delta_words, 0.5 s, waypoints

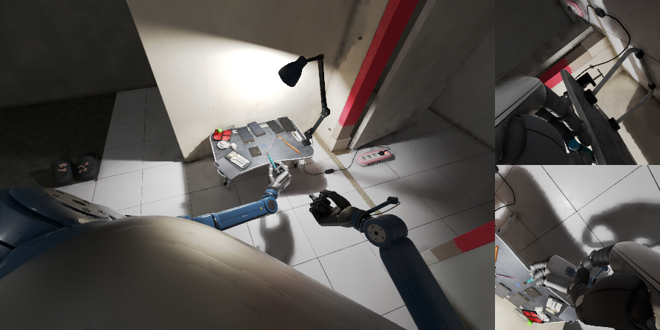R 262 656 440, -55 -4 83, -2 100 3, 0, tips 46 111 135, 41 156 173, 7 57 91, -14 54 83, -31 53 78. L 146 865 725, -26 1 97, -97 0 -26, 5, tips 21 -54 176, 34 -80 178, 9 -81 178, -14 -57 86, -30 -57 78. Camera 1115, 0 76 65, 100 0 0

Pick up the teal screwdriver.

R right 0 tipaway 0t500501500i500500500m500500500r500500500l500500500 L left 1 up 25 close 5t502485495i498508497m500507497r499497494l500498495
